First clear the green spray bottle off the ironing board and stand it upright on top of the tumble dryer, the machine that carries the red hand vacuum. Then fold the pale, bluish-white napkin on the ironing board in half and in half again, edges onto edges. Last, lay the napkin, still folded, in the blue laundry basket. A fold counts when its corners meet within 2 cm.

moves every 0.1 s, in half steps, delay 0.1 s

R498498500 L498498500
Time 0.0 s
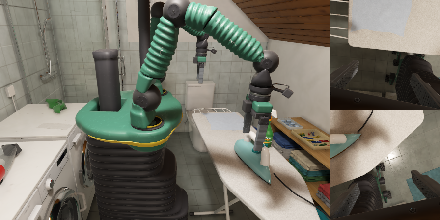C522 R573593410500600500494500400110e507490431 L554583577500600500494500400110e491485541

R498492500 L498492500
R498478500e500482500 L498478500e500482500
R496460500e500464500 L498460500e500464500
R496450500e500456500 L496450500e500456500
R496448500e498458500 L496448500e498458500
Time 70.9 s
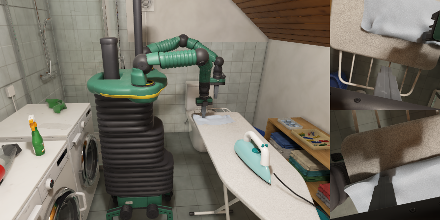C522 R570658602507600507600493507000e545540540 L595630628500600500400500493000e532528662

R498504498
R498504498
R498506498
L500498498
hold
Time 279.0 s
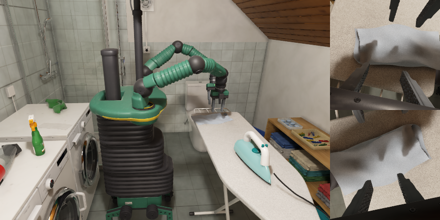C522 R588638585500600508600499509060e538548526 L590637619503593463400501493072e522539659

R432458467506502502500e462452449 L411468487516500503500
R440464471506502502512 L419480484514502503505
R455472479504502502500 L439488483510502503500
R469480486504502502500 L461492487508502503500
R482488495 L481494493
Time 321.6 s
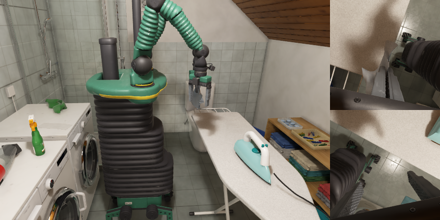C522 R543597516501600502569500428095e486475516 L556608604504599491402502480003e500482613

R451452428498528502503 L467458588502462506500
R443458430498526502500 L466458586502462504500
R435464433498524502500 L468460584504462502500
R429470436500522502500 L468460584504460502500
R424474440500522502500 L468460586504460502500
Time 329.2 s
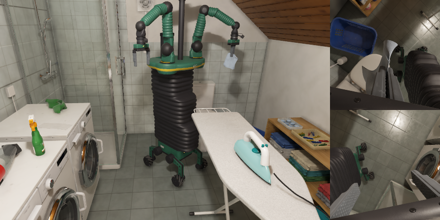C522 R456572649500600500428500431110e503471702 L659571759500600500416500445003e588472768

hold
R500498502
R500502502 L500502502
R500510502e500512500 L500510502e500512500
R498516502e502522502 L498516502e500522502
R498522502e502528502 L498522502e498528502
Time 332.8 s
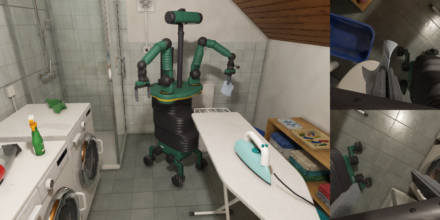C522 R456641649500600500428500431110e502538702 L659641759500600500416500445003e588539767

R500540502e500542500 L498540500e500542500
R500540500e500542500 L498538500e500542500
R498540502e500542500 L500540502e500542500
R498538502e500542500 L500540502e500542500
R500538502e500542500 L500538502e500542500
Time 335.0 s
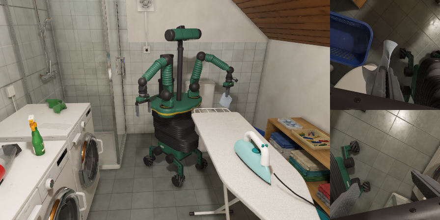C522 R456672649500600500428500431110e503571702 L659672759500600500416500445003e588572767

R500524502e502530502 L500526500e498530504
R500532500e500534500 L500532500e500534502
R500540500e500540498 L498540502e500540500
R500546502e498542498 L498546502e502542496
R498548502e496542498 L500548502e504542494
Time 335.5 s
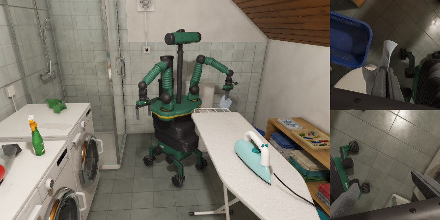C522 R456681649500600500428500431110e503579702 L659680759500600500416500445003e588580768

R500546500e498542498 L500544500e502542496
R500540500e500542500 L500540500e500542500
R500540502e500542500 L500540502e500542500
R500542502e500542500 L500542502e500542500
R500542502e500542500 L500542500e500542500
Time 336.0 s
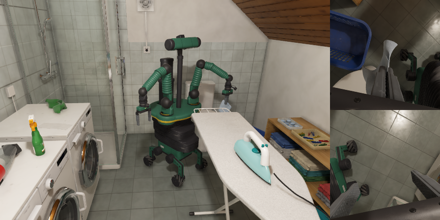C522 R456693649500600500428500431110e502591702 L659693759500600500416500445003e588592767

R500538500e500542500 L500538500e500542502
R500538500e500542500 L500538502e500542500
R500538502e500542500 L500538502e498542500
R498540502e500542500 L498540500e500542500
R498540502e500542500 L498538500e500542500
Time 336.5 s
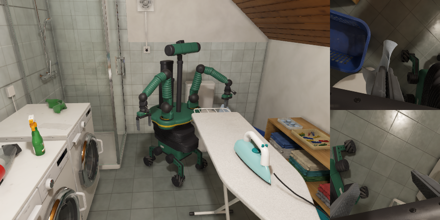C522 R456705649500600500428500431110e502602702 L659704759500600500416500445003e588603767

R500538500e500542500 L500538502e500542502
R500540500e500542500 L500540502e500542500
R500538502e500542500 L500540502e500542500
R500540502e500542500 L500540500e500542498
R500540500e500542500 L500538500e500542500
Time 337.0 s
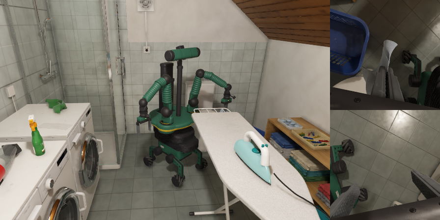C522 R456716649500600500428500431110e502613702 L659715759500600500416500445003e588614767

R500538500e500542500 L500538500e500542502
R500538502e500542500 L500540500e500542502
R498542502e500542500 L500542502e500542500
R498542500e498542500 L498542502e500542498
R500538500e500542500 L498536500e498542500
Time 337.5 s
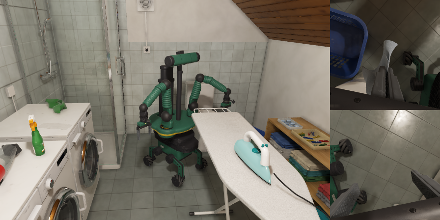C522 R456728649500600500428500431110e502625702 L659727759500600500416500445003e588626767

R500540500e502542500 L500538500e500542500
R500540502e500542500 L500540502e500542500
R500538502e500542502 L500538502e500542502
R500540500e500542500 L500540500e500542500
R500540500e500542500 L500540500e500542500
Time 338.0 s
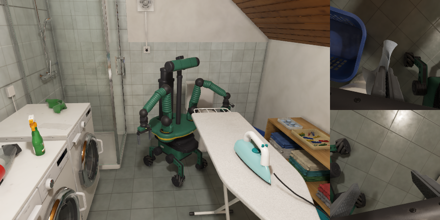C522 R456739649500600500428500431110e502636702 L659738759500600500416500445003e588637767

R500538500e502542500 L500538500e500542500
R500538502e502542500 L500540502e500542500
R500538502e500542500 L500540500e500542502
R500534500e502542502 L498534500e498540504
R500526500e504540504 L500526502e496540506
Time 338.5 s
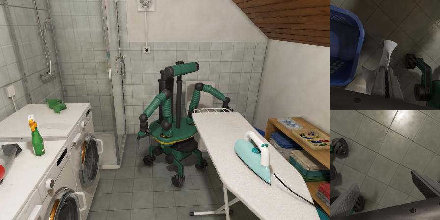C522 R456750649500600500428500431110e502648702 L659750759500600500416500445003e588649767

R498518500e502530502 L500518500e498530504
R498512500e500516500 L500510502e500516502
hold
hold
L498500500
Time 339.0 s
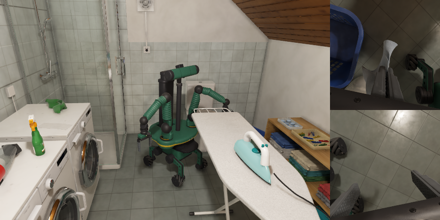C522 R456755649500600500428500431110e503654702 L659754759500600500416500445003e587655768

hold
hold
hold
hold
hold
B503500501
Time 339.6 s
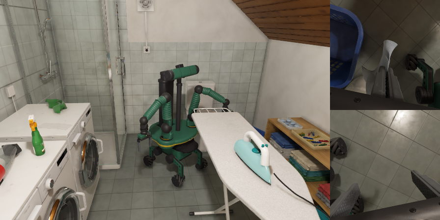C522 R456755649500600500428500431110e503654702 L658754759500600500416500445003e587655768

B514500506
B529499513
B542498518
B550497522
B553497524
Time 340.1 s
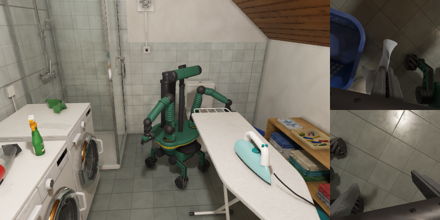C522 R467755638500600500430500429110e512654693 L666754755500600500418500442003e594655761

B551497523
B544498519
L500498502 B531499514
B516499507
hold
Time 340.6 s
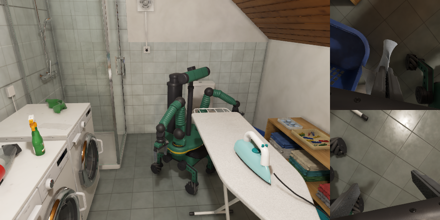C522 R493755614500600500436500423110e533654673 L682754746500600500423500436003e610655747

hold
hold
hold
hold
hold
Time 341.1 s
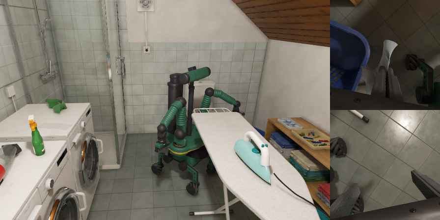C522 R494755614500600500436500423110e534654672 L682754746500600500423500436003e611655747

hold
hold
hold
hold
hold
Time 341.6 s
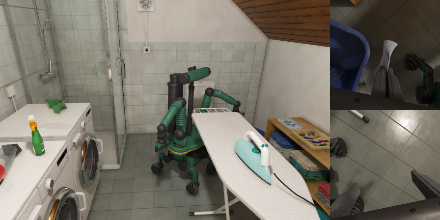C522 R494755614500600500436500423110e534654672 L682754746500600500423500436003e611655747

L513500517502500498500
L529504536504500494500
L546510556507500490500
L559512571511500487500
L566514581513500487500
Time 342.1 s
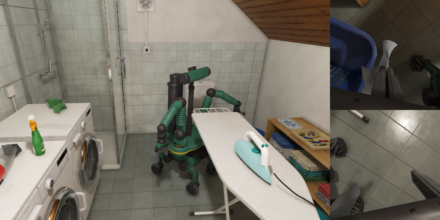C522 R494755614500600500436500423110e534654672 L688756753503600503423504436003e615656744

L570514585513500485500
L570514587511500485500
L570512587511500485500
L572512586513500483500
L572512586513500483500
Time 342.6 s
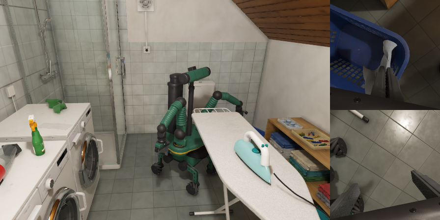C522 R494755614500600500436500423110e534654672 L706760775514598513424519437003e630661739

L572512586513500483500
L572512586513500485500
L570512583513502485500e555536518
L570510585513502483500
L572510586513500483500
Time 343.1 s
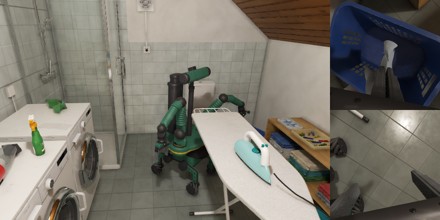C522 R494755614500600500436500423110e534654672 L725765797526594523428535441003e646670743

L570510585511500483500
L570510583511500483500
L572508584513500483500
L572510584513500483500
L570510583513500485500
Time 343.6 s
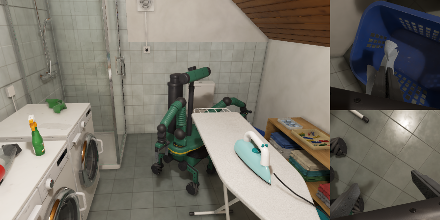C522 R494755614500600500436500423110e534654672 L744769820538586533433550445003e659683754

L564506577511502485500
L557504568511502485500
L544502551509500487500
L532500534
L517496515502500494500
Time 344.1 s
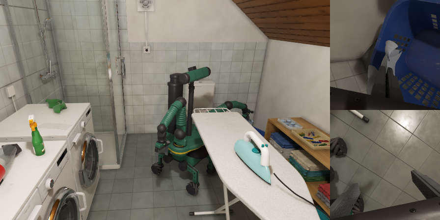C522 R494755614500600500436500423110e534654672 L760772839547578541439562451003e667698766

hold
L500492500
hold
hold
hold
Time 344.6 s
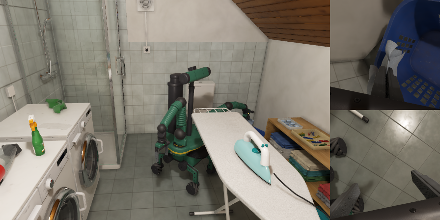C522 R494755614500600500436500423110e534654672 L762772841549577542441564451003e668700768

hold
hold
hold
hold
hold
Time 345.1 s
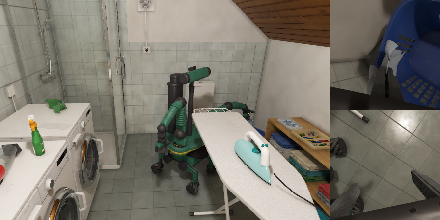C522 R494755614500600500436500423110e534654672 L762772841549577542441564451003e668700768

L498516500
L498542500e510522495
L498568500e514532497
L496582500
L494594502
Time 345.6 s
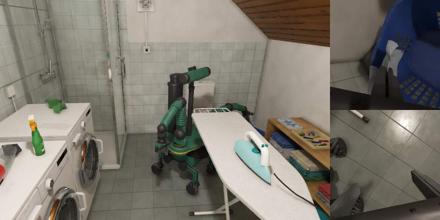C522 R494755614500600500436500423110e534654672 L762781841549577541440564451003e670704768

L496598500
L498600498
L496600500
L496600500
L496600500
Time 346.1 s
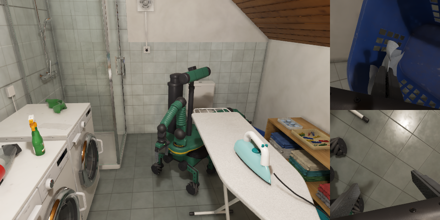C522 R494755614500600500436500423110e534654672 L761809841548577542440564451003e673719771

L496600500
L496600500
L496594498
L496586498
L490572493
